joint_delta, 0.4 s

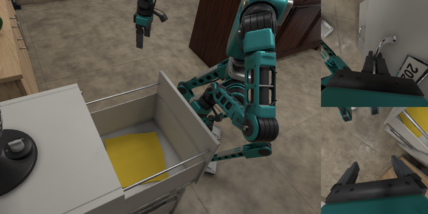R joints 92 0 -101 71 -84 81 -109, 469 63 750, 0 0 -100, 0 100 0, 94. L joints -28 50 -48 127 -23 -83 24, 170 282 519, 36 36 -86, 61 61 51, 13. Torso joints 30. Camera 195 942 1326, 11 -66 -74, -95 -28 11

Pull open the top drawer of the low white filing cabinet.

R500500500501500500500500 L492487488503484490500487
